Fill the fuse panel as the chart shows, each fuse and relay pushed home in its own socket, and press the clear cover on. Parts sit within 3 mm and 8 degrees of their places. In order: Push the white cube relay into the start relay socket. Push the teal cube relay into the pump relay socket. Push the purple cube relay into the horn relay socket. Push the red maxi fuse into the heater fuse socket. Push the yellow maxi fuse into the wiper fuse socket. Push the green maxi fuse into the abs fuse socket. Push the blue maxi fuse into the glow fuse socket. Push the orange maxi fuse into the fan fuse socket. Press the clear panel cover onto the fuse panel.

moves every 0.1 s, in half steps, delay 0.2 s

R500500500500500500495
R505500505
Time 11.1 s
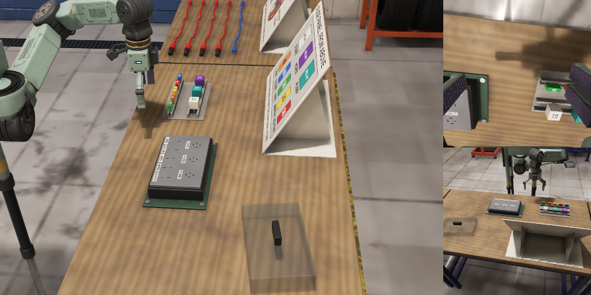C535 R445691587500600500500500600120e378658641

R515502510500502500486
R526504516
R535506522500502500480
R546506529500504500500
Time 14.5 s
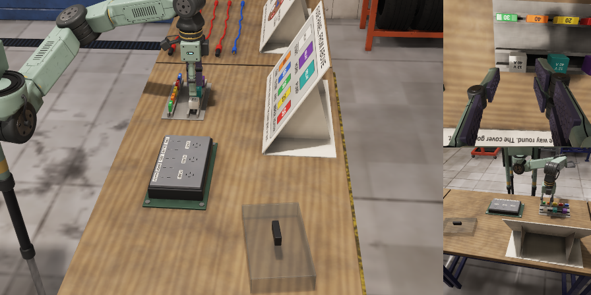C535 R477695608500600500505500600046e395660636

R500502500500480500500
R500502500500478500500
R500502500500474500500
R500502500500472500500
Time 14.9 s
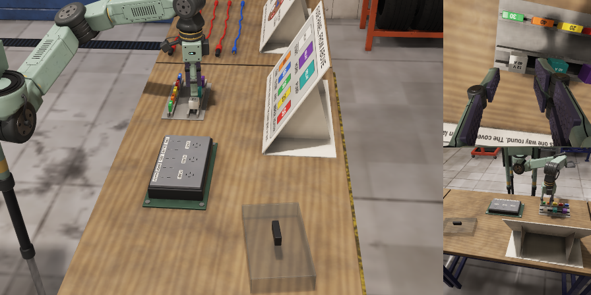C535 R477696608500600500490500600046e394658635

R500502500500470500503
R500502500500468500500
R500504500500466500500
R500504500500466500495
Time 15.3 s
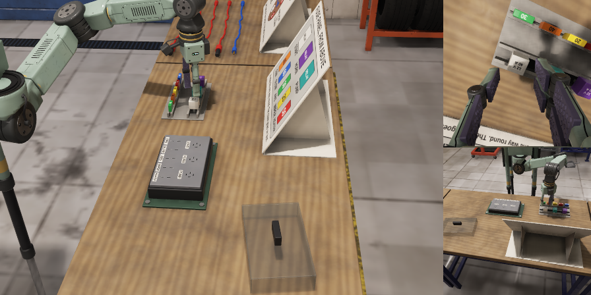C535 R477696608500600500468500595049e394657635

R500502500500466500500
R500502500500462500500
R500502500500462500500
R500502500500462500500
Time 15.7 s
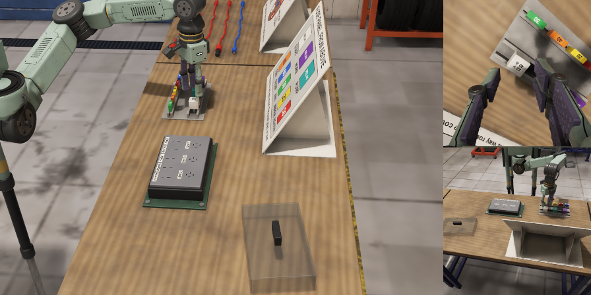C535 R477697608500600500442500581044e393655635

R498502500500462500500
R498504500500464500500
R500504500500466500503
R500504500500466500503
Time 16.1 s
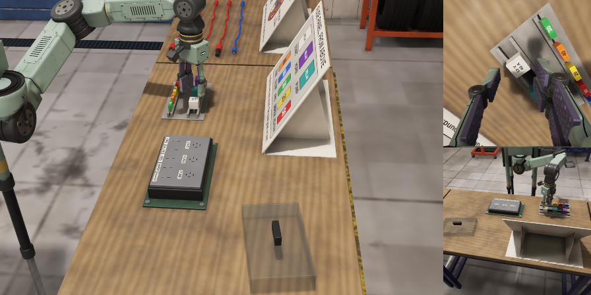C535 R477697608500600500424500565044e393654634

R500502500500466500503
R500502500500466500495e495486495
R500502500500470498500
R500502500500472498500
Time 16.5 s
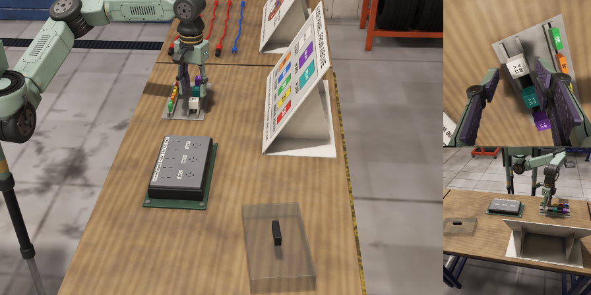C535 R477698608500600500410500543047e392651634

R500502500500474500500e502508502
R500502500500476500500e507520507
R500502500500480500500
R500500500500482500500
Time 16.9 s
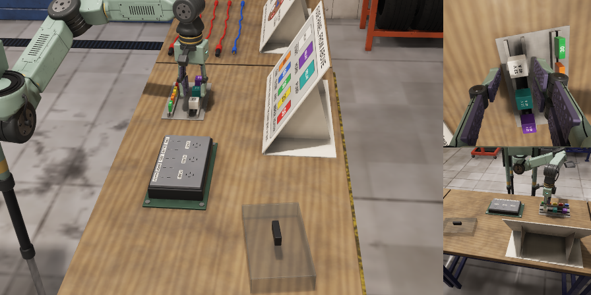C535 R477698608500600500403500525043e392653634

R500500500500484500500
R502500500500488500500
R500502500500490500500
hold
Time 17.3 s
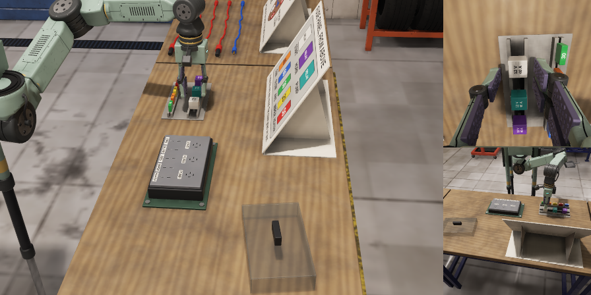C535 R477698608500600500401500513043e392652634

R500500500
hold
hold
R500506500500500500503
R500512500500500500497
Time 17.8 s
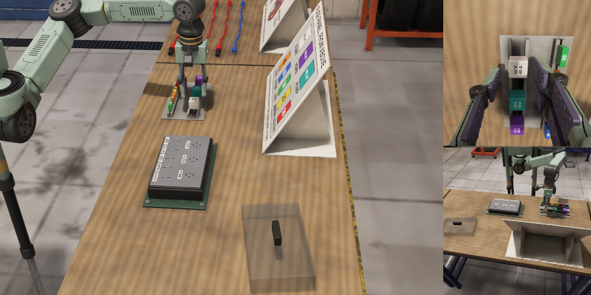C535 R477699608500600500401500510043e392652634

R500518502
R498522502500500500492
R498526502500502500500
R498528502
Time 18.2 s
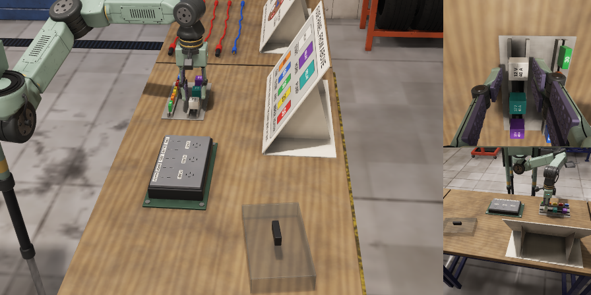C535 R477702608500600501401500510037e392654635

R500522502
R500514502
R500506500
hold
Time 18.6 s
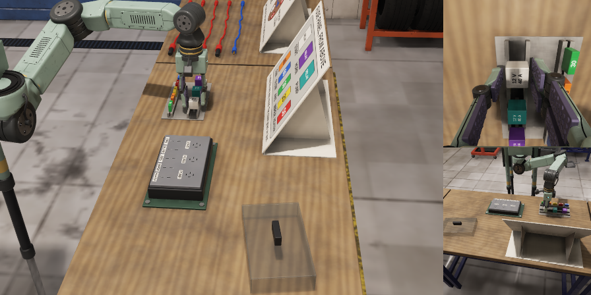C535 R477707609500600500401500511037e391656636

hold
R500500500500500500481
hold
hold
hold
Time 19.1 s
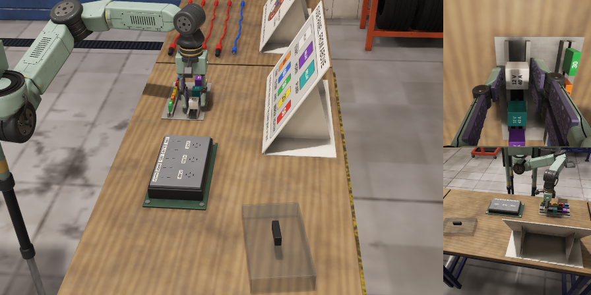C535 R477707609500600501401500511032e391656636

hold
hold
hold
hold
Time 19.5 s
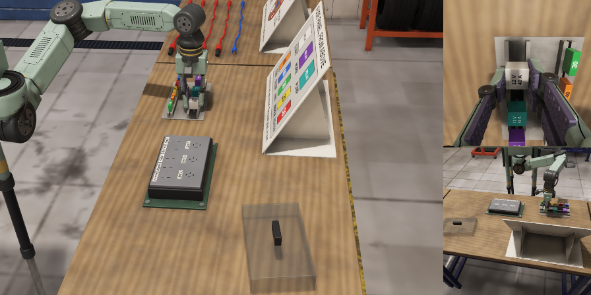C535 R477707609500600501401500511027e391656636

hold
hold
R500496500
R500490500
R500484500
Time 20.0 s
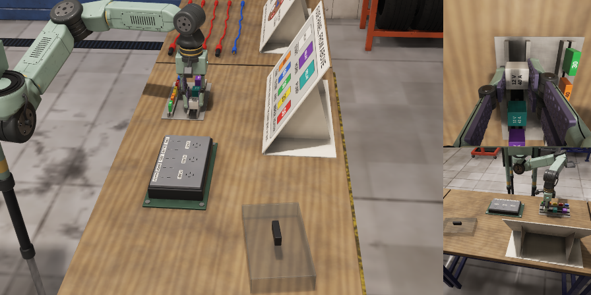C535 R477707609500600501401500511027e391656636

R500482498
R500480498
R498476500
R498474500
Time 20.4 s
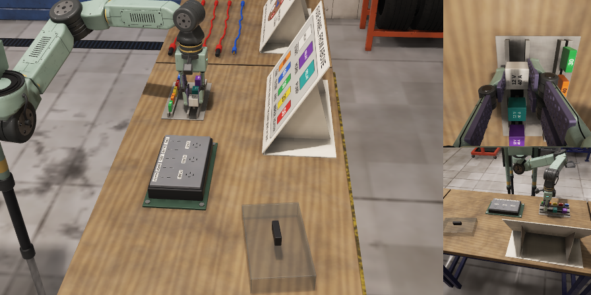C535 R477703608500600501401500511027e391654635

R500472500500502500500
R501470496500512500500
R501466492500522500500
R502470484500528500500
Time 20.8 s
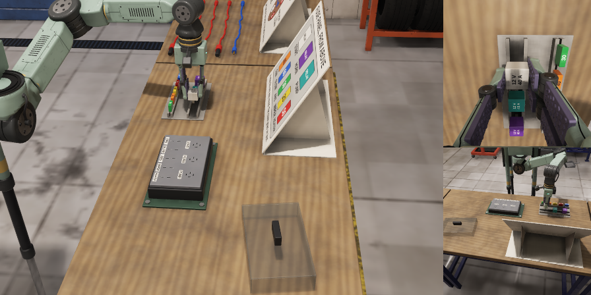C535 R477697608500600500401500515027e391652634

R502472474500530502500
R501482466500530502500
R502490460500532500500
R505496456500534500500
